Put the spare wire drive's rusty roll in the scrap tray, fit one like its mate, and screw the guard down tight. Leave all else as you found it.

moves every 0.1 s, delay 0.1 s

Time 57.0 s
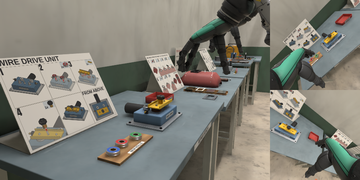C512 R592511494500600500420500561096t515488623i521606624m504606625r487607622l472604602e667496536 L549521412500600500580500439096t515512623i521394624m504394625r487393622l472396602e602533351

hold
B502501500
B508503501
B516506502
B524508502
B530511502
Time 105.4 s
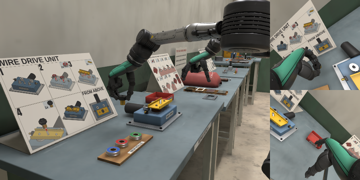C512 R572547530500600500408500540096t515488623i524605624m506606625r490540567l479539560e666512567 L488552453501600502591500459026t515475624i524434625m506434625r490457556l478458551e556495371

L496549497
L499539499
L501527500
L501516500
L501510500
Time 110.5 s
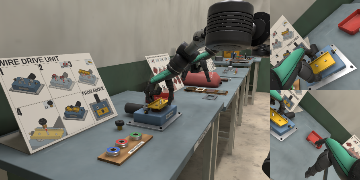C512 R572547530500600500408500540096t515488623i524605624m506606625r490540567l479539560e666512567 L525560478500600500588500453055t515488624i524418625m506418625r490460566l478461560e552494382

L500493500t501480497i499508499m500508498r500499498l501500498
L500486500t503464489i498517496m500516495r500500497
L500479500t505453481i498524494m499523493r500500497l501500497e503491498
L498475501500500500500t504461484i499515496m499514496r500500497e503489499
L497479502t499518505i502488504m500489505r500500502l500500502
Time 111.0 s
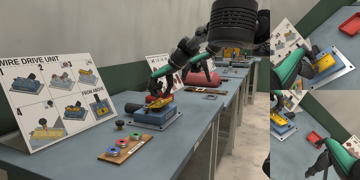C512 R573547529500600500408500540096t515488623i524605624m506606625r490540567l479539560e666512567 L526554478499600501588501453000t518450615i522440621m506440619r490460563l479461557e552493381

L499486501r500500502l500500502
L501491500
Li500497500r500500502l500500501
hold
hold
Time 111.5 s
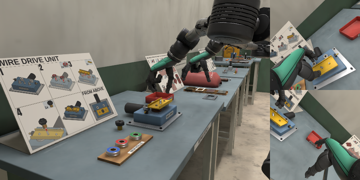C512 R572547530500600500408500540096t515488623i524605624m506606625r490540567l479539560e666513567 L525549478500600500588500453039t515480625i524426626m506426625r490460565l479461559e553490381

hold
hold
L500500500t500505500i500495500m500495500
L500503500t500510500i500489500m500490500
L500512500t500512500i500487500m500488500
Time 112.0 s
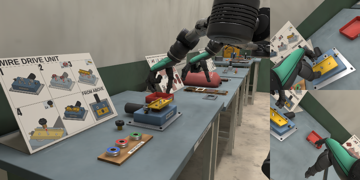C512 R572547530500600500408500540096t515488623i524605624m506606625r490540567l479539560e666513567 L525549478500600500588500453045t515483625i524423625m506423625r490460566l479461560e553490381

L500520500
L500523500
L500520500i500499500
L500514500
L500509500
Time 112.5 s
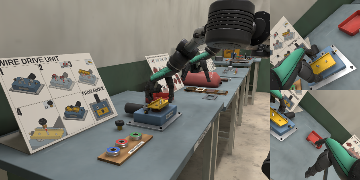C512 R572547530500600500408500540096t515488623i524605624m506606625r490540567l479539560e666513567 L525558478500600500588500453066t515493625i524412625m506413625r490460566l479461560e552493382

L500504500
hold
hold
Lt500499500i500503500m500503500
Lt500493500i500509500m500508500
Lt500490500i500512500m500512500
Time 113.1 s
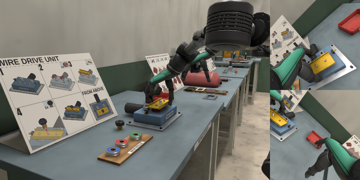C512 R572547530500600500408500540096t515488623i524605624m506606625r490540567l479539560e666513567 L525561478500600500588500453064t515493625i524414625m506414625r490460566l479461560e552494382

Lt500490500i500510500m500507500
Lt500497500i500505500m500505500
Lt500494499i500503500m500504499
Lt502474494i499513498m500513496r500500498l500500498
Lt504456485i498521494m500521492r500500497
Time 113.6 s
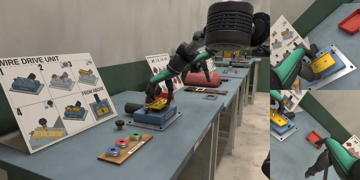C512 R572547530500600500408500540096t515488623i524605624m506606625r490540567l479539560e666513567 L525561478500600500588500453047t515485625i524424626m506424625r490460566l479461560e552494382

L500499500t504455484i498523494m499522492l501500497
L500493500t503458486i497524494m499523493r500500497
L500486500t503464489i498520495m499520494r500500497l501500497e502493499
L501479500t502470492i498517497m500516496e503490498
L501475500t502478495i499512498m500511497r500500497l500500498
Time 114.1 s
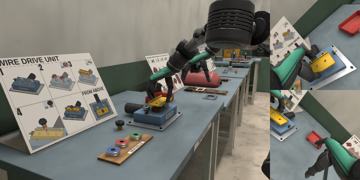C512 R572547530500600500408500540096t515488623i524605624m506606625r490540567l479539560e666513567 L525557478500600500588500453044t515484625i524425625m506425625r491460561l480461555e552493382

L501480500t501484497i499509499m500509498l500500498
L500485500t501488498i499507499m500507498r499500497l500500498
L500493500t500491499i500505499m500505499r499499498l500499498
hold
Lt501486498i500507499m500507498r500498499l500499499
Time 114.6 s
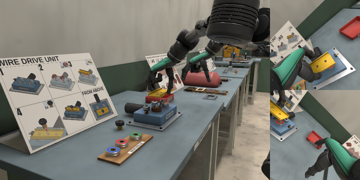C512 R572547530500600500408500540096t515488623i524605624m506606625r490540567l479539560e666513567 L525549478500600500588500453046t515486624i524425625m506425625r490460558l479460552e553490381

Lt502479496i499509498m500510497l500499499
L500499498t502473495i498512498m499512497
L499500487t502473494i498513497m499513496r500499499
L499500473
L498500454t502475495i499513498m500512497r499499499
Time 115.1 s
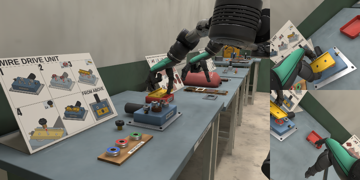C512 R572547530500600500408500540096t515488623i524605624m506606625r490540567l479539560e666513567 L525549475500600500588500453045t515485624i523425625m506425625r490458557l478459551e553491379

L498500439i499512498e530526443
L498500432t502476495
L498499432t501478496i499511498m500511497
L499500432t501480496i499510498m500510497
L498500433t501481497m500509498
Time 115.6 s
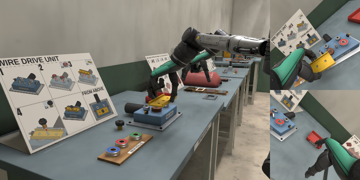C512 R572547529500600500408500540096t515488623i524605624m506606625r490540567l479539560e666512567 L524549443500600501588500453045t515485624i524425625m506425625r489458556l478459551e570506352

L498501436t501482497i499509498e553539474
L498505440
L499521453
L500538467e534515492
L500549484t501480497e522510496
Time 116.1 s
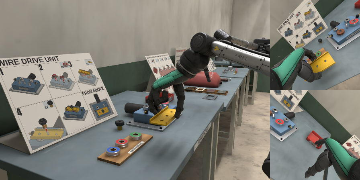C512 R573547529500600500408500540096t515488623i524605624m506606625r490540567l479539560e666512567 L523555413500600501588500453045t515485624i523425625m506425626r489458556l478459551e597524339

L500550495e512505498
L500540500e505500499
L501527500e501500500
L500515500
L500510500
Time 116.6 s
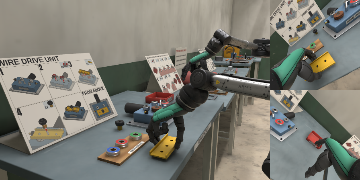C512 R572547530500600500408500540096t515488623i524605624m506606625r490540567l479539560e666512567 L523576411500600500588500453045t515485624i523425625m506425626r489458556l478459551e603526338

hold
hold
L501500500
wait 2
R500500498499500500500
R499501495497500500500
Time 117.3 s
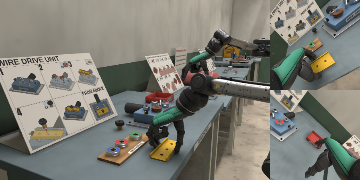C512 R572547530500600500408500540096t515488623i524605624m506606625r490540567l479539560e666512567 L523577411500600500588500453045t515485624i523425625m506425626r489458556l478459551e603526338

R498501489494500500500e497499499
R496502483490500499500e496498499 Lm499510497
R496502477486501499500e495498498
R495501471482502499500e494499498
R495500466479502498500e492499498 L500500500t501479496i500510498m500510497
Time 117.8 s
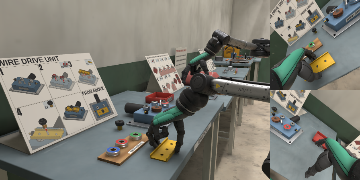C512 R571548520501598483409508540096t515488623i524605624m506606625r490540567l479539560e664512566 L523577411500600500588500453045t515485625i523425625m506426625r489458556l478459551e603526338

R495498461476503497500e491499497 Lt501478496
R494494456472505496500e490499497 Le500502500
R494489452468506494500e489498496
R494485451466508492500e488499496
R492477450463510490500e487497495
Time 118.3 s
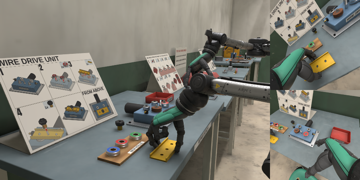C512 R568544496505578438414534537096t515488623i524605624m506606625r490540567l479539560e659511565 L523577411500600500588500453045t515485624i524426625m506426625r489458556l478459551e603526338

R491473450461512487500e486498494
R488466453459513485500e485497494
R485461457457515482500e485497493
R481458463455517478500e484498492
R476454470454518474500e484496491
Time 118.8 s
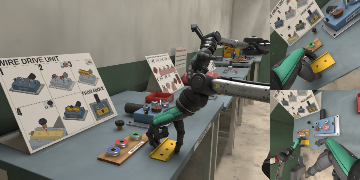C512 R562525470498516401436576514096t515488623i524605624m506606625r490540567l479539560e651510561 L523577411500600500588500453045t515485624i524426625m506425625r489458556l478459551e603526338

R471455478454519471500e483497490
R465458487454520468500e484496489
R461463495453520466500e484496489
R457470502453521464500e483496488
R455481508454521461500e483497488
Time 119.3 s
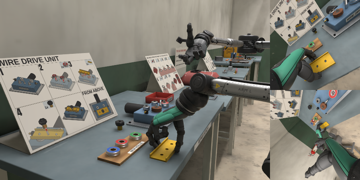C512 R545502462459456420477590463096t515488623i524605624m506606625r490540567l479539560e642507556 L523577411500600500588500453045t515485624i524426625m506425625r489458556l478459551e603526338

R454490513455521460500e484495487
R455501516456521459500e484495486
R458511517456521459500
R463521517457522459500
R468528516460522460500e486493484
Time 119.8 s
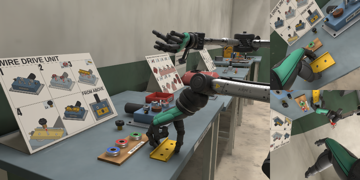C512 R517501472404473489501533405096t515488623i524605624m506606625r490540567l479539560e633505549 L523577411500600500588500453045t515485624i524426625m506425625r489458556l478459551e603526338

R474532515462523461500
R481536512464523462500
R487537509466524464500
R492536505469524466500
R497533502472523468500e487493481
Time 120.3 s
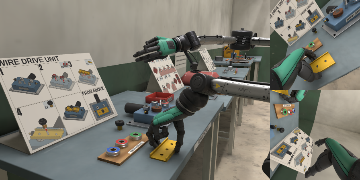C512 R507522480414545524463478410096t515488623i524605624m506606625r490540567l479539560e626501540 L523577411500600500588500453045t515485624i524426625m506426625r489458556l478459551e603526338

R502529498475522470500e488490481
R506525495478521472500e490491481
R509522492480519474500e491493481
R511517490482518477500e492493483
R513515489485516479500e493495484
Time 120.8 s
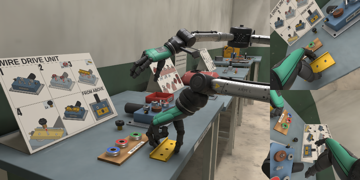C512 R511538478459589520422477443096t515488623i524605624m506606625r490540567l479539560e620498530 L523577411500600500588500453045t515485624i524426625m506425625r489458556l478459551e603526338

R513512488487514481500e494496485
R511507488489512483500e495495485
R511507489491510486500e496497489
R510504491492508489500e497498493
R508502493494506491500e497498493
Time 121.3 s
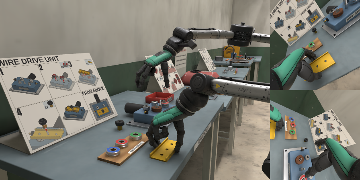C512 R518543471492600505406494466096t515488623i524605624m506606625r490540567l479539560e617496522 L523577411500600500588500453045t515485624i524426625m506425625r489458556l478459551e603526338

R505501495496504493500e498499494
R503500496
hold
R500499500500500500500
hold
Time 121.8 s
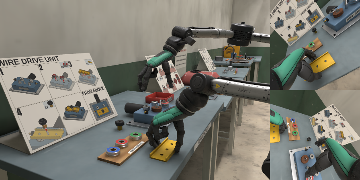C512 R520544469500600500404500471096t515488623i524605624m506606625r490540567l479539560e616495520 L523577411500600500588500453045t515485624i524426625m506425625r489458556l478459551e603527338

hold
R501511499t500503501i500494501m500497500 Lt502479496i498510498
R501521499t500508501i500489501m500492500e499517502
R500524500t500512501i500486501m500488500e499520502
R500520501t500511500i500488500m500488500e499517502 Lt502477495i499511498m500511497
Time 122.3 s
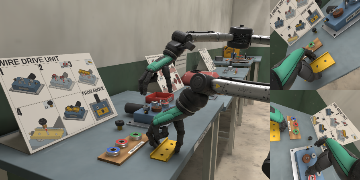C512 R520549469500600500404500471090t515494624i524596626m506600625r490540567l479539560e616498521 L523577411500600500588500453045t516485624i523425625m506426625r489458556l478459551e603526338

R501516501t500511500i500489500m500488500e499515502 Lt502476495
R500509500t500512500i500489500m500488500e500511501
Rt500513500i500496500m500488500 Lt502477496
R500501500t500505500i500495500m500495500
Rt500504500m500496500
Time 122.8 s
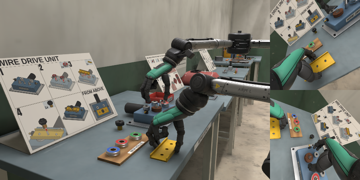C512 R520555469500600500404500471054t515512624i524581626m506581625r490540567l479539560e616505521 L523577411500600500588500453045t516485624i523425625m506426625r489458556l478459551e603526338

Rt500503500i500498500r500500499
Rt501517498i499492499m500491498r500500497l500500498 Lt501478496
R501501500t500502500i500498500m500499500r499500500l501500500
R501508500t500497500i500501500r500500501l500500501
R502515501l500500501
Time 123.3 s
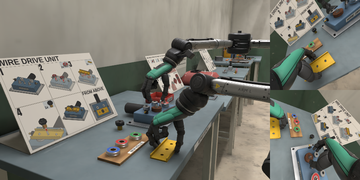C512 R520556469500600500404500471040t516521624i523575625m506576625r490540565l479539559e616505521 L523577411500600500588500453045t516485624i523425625m506426625r489458556l478459551e603526338

R502518501
R500516501
R500512500e500513499
R500509500e500513500
hold
